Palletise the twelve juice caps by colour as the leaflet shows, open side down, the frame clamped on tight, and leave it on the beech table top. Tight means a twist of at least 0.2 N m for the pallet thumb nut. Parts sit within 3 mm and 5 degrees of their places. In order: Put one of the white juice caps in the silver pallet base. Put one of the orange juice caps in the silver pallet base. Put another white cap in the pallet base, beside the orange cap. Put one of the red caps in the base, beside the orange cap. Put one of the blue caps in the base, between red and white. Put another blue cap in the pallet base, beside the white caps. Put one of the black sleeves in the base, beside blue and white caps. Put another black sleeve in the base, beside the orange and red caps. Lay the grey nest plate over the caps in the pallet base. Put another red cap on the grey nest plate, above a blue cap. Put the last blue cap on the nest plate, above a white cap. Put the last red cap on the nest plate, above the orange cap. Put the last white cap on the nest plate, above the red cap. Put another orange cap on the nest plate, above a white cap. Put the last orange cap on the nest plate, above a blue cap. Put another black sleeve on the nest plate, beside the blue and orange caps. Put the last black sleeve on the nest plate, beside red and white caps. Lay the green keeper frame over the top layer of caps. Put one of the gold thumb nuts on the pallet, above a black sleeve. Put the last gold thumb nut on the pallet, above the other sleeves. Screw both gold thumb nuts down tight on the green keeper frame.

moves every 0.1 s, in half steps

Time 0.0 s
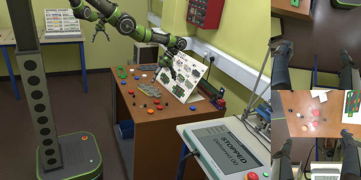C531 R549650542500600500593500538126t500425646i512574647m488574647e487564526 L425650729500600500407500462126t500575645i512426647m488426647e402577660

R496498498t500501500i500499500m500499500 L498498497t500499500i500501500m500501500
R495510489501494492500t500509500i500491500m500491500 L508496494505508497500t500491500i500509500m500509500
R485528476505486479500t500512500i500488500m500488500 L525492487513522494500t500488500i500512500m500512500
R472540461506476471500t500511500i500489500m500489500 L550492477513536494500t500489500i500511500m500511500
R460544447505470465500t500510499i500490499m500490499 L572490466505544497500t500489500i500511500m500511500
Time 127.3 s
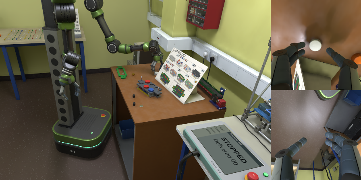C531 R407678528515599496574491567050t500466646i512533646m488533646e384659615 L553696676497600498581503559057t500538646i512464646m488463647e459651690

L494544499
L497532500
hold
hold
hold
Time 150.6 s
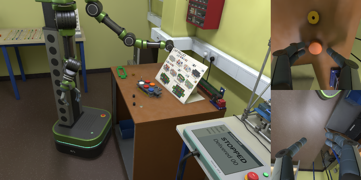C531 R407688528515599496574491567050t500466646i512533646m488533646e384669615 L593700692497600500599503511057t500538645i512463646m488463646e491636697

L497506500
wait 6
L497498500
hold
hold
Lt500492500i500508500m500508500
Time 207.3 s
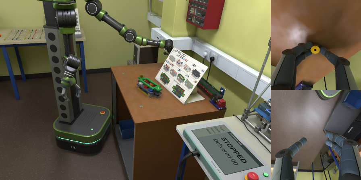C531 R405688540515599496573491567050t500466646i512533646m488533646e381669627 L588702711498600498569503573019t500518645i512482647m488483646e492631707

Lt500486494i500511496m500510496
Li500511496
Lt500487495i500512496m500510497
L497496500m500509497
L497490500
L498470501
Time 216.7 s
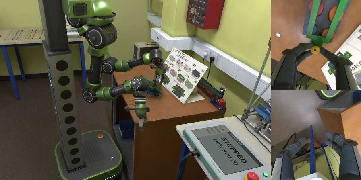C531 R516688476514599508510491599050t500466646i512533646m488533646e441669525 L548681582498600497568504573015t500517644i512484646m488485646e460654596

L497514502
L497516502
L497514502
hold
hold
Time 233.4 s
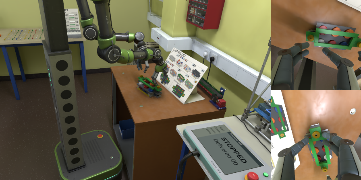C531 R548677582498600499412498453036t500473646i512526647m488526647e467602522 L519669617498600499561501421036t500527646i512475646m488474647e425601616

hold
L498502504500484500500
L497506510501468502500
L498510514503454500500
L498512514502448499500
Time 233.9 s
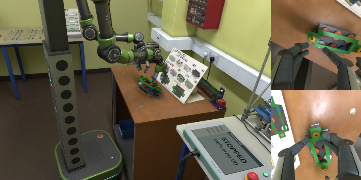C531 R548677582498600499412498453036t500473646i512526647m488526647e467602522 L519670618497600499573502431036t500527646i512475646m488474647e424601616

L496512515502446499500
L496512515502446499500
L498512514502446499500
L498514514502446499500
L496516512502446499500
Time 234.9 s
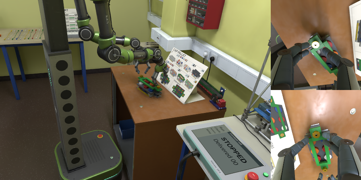C531 R548677582498600499412498453036t500473646i512526647m488526647e467602522 L519676623498600499600502494036t500527646i512475646m488474647e418602614

hold
hold
hold
hold
R498516497t500501500i500499500m500499500 L498516501t500499500m500501500
R495534493 L497534502503500500500
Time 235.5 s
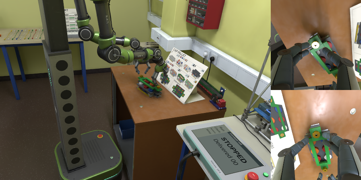C531 R548677582498600499412498453036t500473646i512526647m488526647e467602522 L519677623498600499600502496035t500527646i512475646m488474647e418602614

R495542493 L497544502
R497538495 L497540500
R498526497 L499526498
L499514498
hold
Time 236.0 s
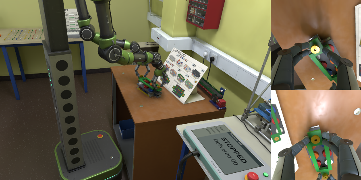C531 R547684581498600499412498453034t500474645i512525647m488525647e468602522 L519684623498600500600502496034t500526646i512475646m488475647e420602614

hold
hold
hold
R501500502t500505500i500494500m500494500 Lt500494500i500504501m500505500
L497500500
Rt500505500i500494500m500494500 Lt500494500i500505500m500505500
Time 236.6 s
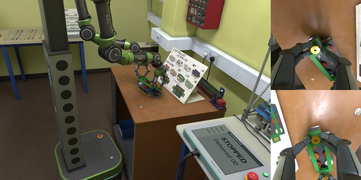C531 R548684581498600499412498453026t500478645i512520647m488520647e468602522 L518684623498600500600502496026t500521646i512477647m488479647e420602614

R500498503t500505500i500494500m500494500 Lt500494500i500506500m500505500
R498498501t500505500i500494500m500494500 Lt500494500i500506500m500505500
Rt500505500i500494500m500494500 Lt500499500i500506500m500505500
Rt500501499i500498499m500498499 Lt500500499i500506500m500505500
R497500500500506500500t500508497i500493497m500493497 L497500500500506500500t500494498i500503499m500503499
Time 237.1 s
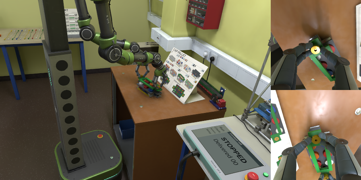C531 R548684581498600499412498453018t500481646i512516647m488516647e468602523 L518684623498600501600502496018t500519646i512484647m488484647e420602614

R497500500500534500500t500517493i500488495m500487495 L497500500498534501500t500484495i500508497m500508497
R498500501500566500500t500522490i500484493m500484493 L499500498498566501500t500477490i500513494m500513494
R498500501500596500500 L496498498500596500500t500476489i500516493m500515494
R497500500500622500500m500484493 L496498498499622498500m500515494
R497498500500642497500 L497498500499642498500t500478490
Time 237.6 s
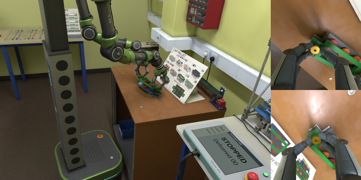C531 R547684581496600500400496502015t500483645i512514646m488515646e470601525 L518684623497600502586504448015t500516645i512484647m488485646e423601616

R500498500498656497500 L499498498496656498500
R502498499498662497500 L500498500496662498500
R500498500496666498500 L500498500494666499500
R500498500496668498500 L500498500496668501500
R500498500497668500500 L501498502497668502500
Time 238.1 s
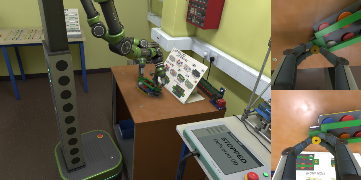C531 R547685581499600503454497589014t500483645i512514646m488514646e481597537 L518685622500600503496503400015t500516645i512484647m488485646e438597620

R500498500497668500500 L501498502497668502500
R500498500497668500500 L501496502497668502500
R500498500497668502500 L500496500497668502500
R502498499498668504500 L502496499500668503500
R502498499500668503500 L502498499500668503500
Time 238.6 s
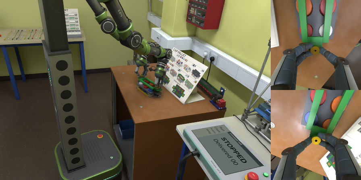C531 R547685581502600502559497581014t500482645i512513646m488514646e495590546 L517685623503600501409503459014t500516645i512484646m488485646e455589620

R500498500500668503500 L502498499501668502500
R500498500500668503500 L502498499501668502500
R497498500500668503500 L500498497501668502500
R498498501502668503500 L500498497502670503500
R498498501504668502500 L500498497504670502500
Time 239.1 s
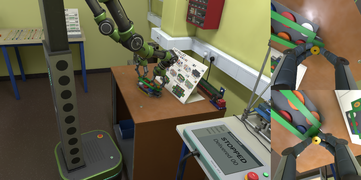C531 R547685582503600499599497484014t500483644i512513646m488514646e497591540 L518685623502600498422503563014t500516645i512484646m488485646e453590614

R497498500504668502500 L499498496503670500500
R497498500503670500500 L499498496503670500500
R497498500503670500500 L499498496502668499500
R497500500503670500500 L500498497503670498500
R497500500504668499500 L500498497503668498500
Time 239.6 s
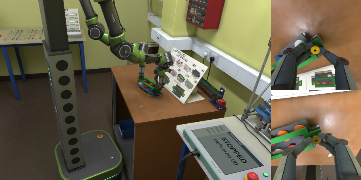C531 R548685582501600496529496404014t500483644i512514646m488514646e483598528 L518685623498600496522504597014t500516645i512484646m488486646e436598612

R496498498504658499500 L499498498503660498500
R496498498503648498500 L499498498502648496500
R497498500505620497500 L500498500502620496500
R498498501505578497500 L500498500503578493500
hold
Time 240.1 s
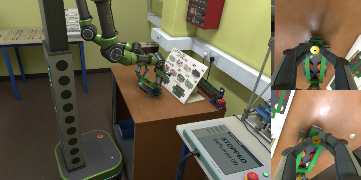C531 R548685581498600498450497413014t500483644i512514646m488514646e471601523 L518685623497600499586503550014t500516645i512484646m488485646e423601613

hold
hold
L500498503
L500498503500500500500
hold
L498498501
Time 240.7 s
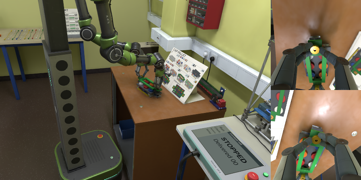C531 R548685581499600499447498415014t500483644i512514646m488514646e470601522 L518685623498600499588502547014t500516645i512484647m488485646e422601613

Lt500480491i500518493
hold
Rt500510496i500492497m500492497 Lt500489496i500509497m500508497
Rt500499500i500499500m500499500 L498496501t500499500i500500501m500501500
R497496502500480500500t500498500i500501500m500501500 L498496501500480500500t500501500i500499500m500499500
R496496501500444500500t500497500i500502500m500502500 L496496501500444500500t500503500i500498500m500498500
R497498500500406500500t500497500i500503500m500503500 L496498501500408500500t500503499i500497499m500497499
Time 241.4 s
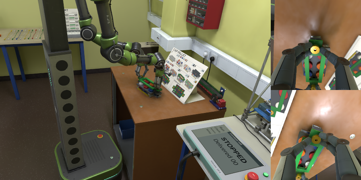C531 R547684581499600498460497408020t500480645i512517646m488517646e471601523 L518684623498600499580502559020t500519646i512481647m488482647e422601613

R498498501500376500500t500493500i500508500m500509500 L498498501500376500500t500508499i500492499m500492499
R501498502502356499500t500493501i500509500 L498498501502358499500t500509500i500493500m500492500
R500498503503346500500t500496501i500507500 L501496502502346499500t500506500
R500496503503342500500i500503500 L500496500503340500500
R498496501502340503500 L498496501503338500500m500499500
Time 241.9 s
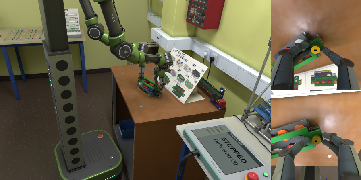C531 R548685581503600498551497414035t500473646i512525646m488525647e482599528 L518685623501600497498503600036t500527645i512474647m488474646e435598611

R498496501500338503500 L498496501502338503500
R497496500500338503500 L496496501502340503500
R494496499498338504500 L497496500501340504500
R494496499498340504500 L494496499500340503500
R494496499497340502500 L494496499500338503500
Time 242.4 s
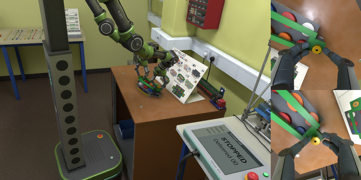C531 R548685582503600501600497504035t500474646i512525646m488525647e497591539 L518685622503600500412503547036t500527645i512474647m488474646e453591613

R494496499497340502500 L494496499500338503500
R496496498496338501500 L494496499498338501500
R496494498496338501500 L494496499497338502500
R498496497497338500500 L496496498496338501500
R498496497497338500500 L497496500496338501500
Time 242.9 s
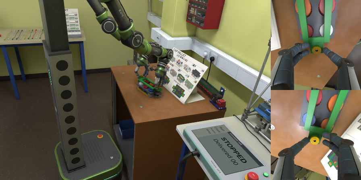C531 R548685582501600503545497589035t500474646i512525646m488525647e496589546 L518684623502600502417503445036t500527645i512474647m488474646e456589619

R498498497497338500500 L496498498497338500500
R498496497496338498500 L499498498497338500500
R499496496498338497500 L498498497497338500500
R499496496498338497500 L499498498499338498500
R499498498498338497500 L498498497498338497500
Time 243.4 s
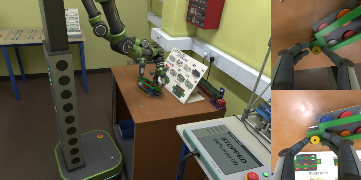C531 R548684582497600502443497582035t500474646i512525646m488525647e483596539 L518685623498600503509503400036t500527645i512474647m488474646e441596621

R499498498499338496500 L499498498498338497500
R500498500500340497500 L500496497499340496500
R500496500502348496500 L500496497499348496500
R502496499502358496500 L500496497501358494500
R503496500504374495500 L503496498501374494500
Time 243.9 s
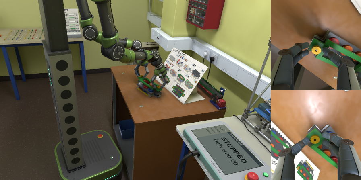C531 R547685581496600499400496494035t500474646i512525646m488525647e472601527 L518685623496600501589504455036t500527645i512474647m488474646e424601616

R503498500504394495500 L503498500501394494500
R503498500504422495500 L504498499501422494500
R503498500502454496500
L502498499500478497500
L499498498
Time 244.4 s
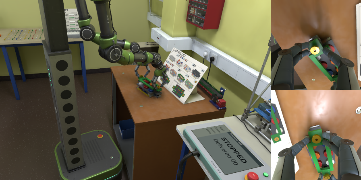C531 R548684582499600499411498454035t500474646i512525646m488525647e469602523 L518684623498600500600502495036t500527645i512474647m488474646e420601614

hold
hold
hold
R499498498t500505500i500495500m500495500 L496498498t500496500i500506499m500504500
R498500497 Li500506499
Rt500505500m500495500 L496500498t500496500i500505500m500504500
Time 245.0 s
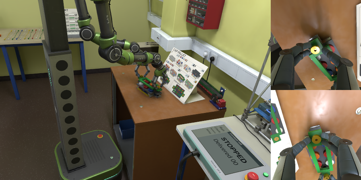C531 R548684581499600499411498454027t500478646i512522646m488522647e468602523 L518684623498600500600502496029t500524645i512479646m488477646e420602614

R498500497t500505500i500495500m500495500 Lt500496500i500504500m500504500
Rt500505500i500495500m500495500 Lt500496500i500504500m500504500
Rt500505500m500495500 Lt500496500i500505500m500504500
Rt500500499i500495500m500495500 Lt500496500i500504500m500504500
R497498500500504500500t500499499i500499500m500495500 L497498500500504500500t500496500i500504500m500504500
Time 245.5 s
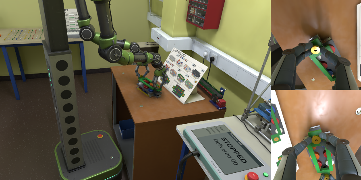C531 R548685581499600499411498454019t500481646i512517647m488516647e468602523 L518684623498600500600502496019t500519645i512483647m488482646e420602614

R497498500500532500500t500509497i500495498m500495498 L497498500500534500500t500501500i500499500m500504500
R499498498500566500500t500518494i500490496m500490496 L497498500500566500500t500499500i500501500m500501500
R499498498500596500500t500524490i500485494m500486494 L499500498500596500500t500491497i500507498m500505498
R499498498500622500500m500486494 L499500498499622498500t500482493i500513495m500509496
R499498498499642498500i500485494m500485494 L498500497499640498500t500481492i500512495m500510496
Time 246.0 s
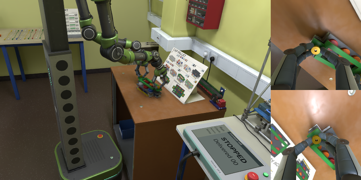C531 R547685581496600500400496502015t500484645i512516646m488515646e470601525 L518685623497600502585504448016t500518645i512486646m488485646e423601616

R500496500498656497500i500484494 L498498497497654500500t500481492i500513495m500512496
R500496500498662497500 L498498497497662500500t500479491i500514495m500513495
R499496498498666497500 L499496498496666501500i500514494
R499496498498668497500 L497496500496668501500t500480491
R500496500497668500500 L497496500496668501500
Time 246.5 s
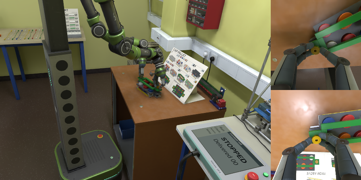C531 R547685581499600503454497589015t500484645i512516646m488514646e481597537 L518685622501600503495503400015t500517645i512486646m488485646e438597620

R498498501497668500500 L497496500497668502500
R498498501497668502500 L496496501498666504500
R498498501497668502500 L496496501500666503500
R498498501500668503500 L498496501501666504500
R498496501500668503500 L498496501501668504500
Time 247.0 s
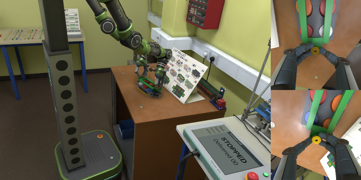C531 R547685581503600502559497581014t500483645i512516646m488514646e495590545 L518685622503600501409503459014t500517644i512487646m488485646e454590620

R498496501500668503500 L498496501502668503500
R500498503500668503500 L500496500502668503500
R500498503502668503500 L500496500504668502500m500515494
R498498504502668503500 L501498502503668500500
R500498503504668502500 L501498502503668500500
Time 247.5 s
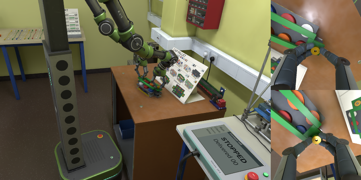C531 R547685581503600499599497484014t500484645i512516646m488514646e497591539 L517685622502600497423503563014t500517644i512487645m488485646e453591613

R498498501504668502500 L501496502503668500500
R498498501503668500500 L501496502504670499500
R498498501503668500500 L503496500503670498500
R497496500503668500500 L502496499503670498500
R499496498504668499500 L502498499502668496500
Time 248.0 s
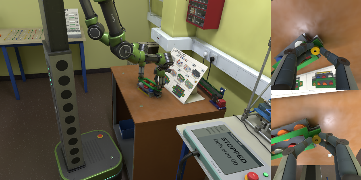C531 R548685581500600496530496405014t500484645i512516646m488514646e483598528 L517685623498600496522504597014t500517644i512487645m488485646e436598611

R499496498503660498500t500520491i500484493 L502498499504658495500
R497498500505650497500 L502498499504648495500
R498496501505620497500 L500498500503618493500
R500496503507576495500 L501496502503578493500i500512496
R500496503505538497500
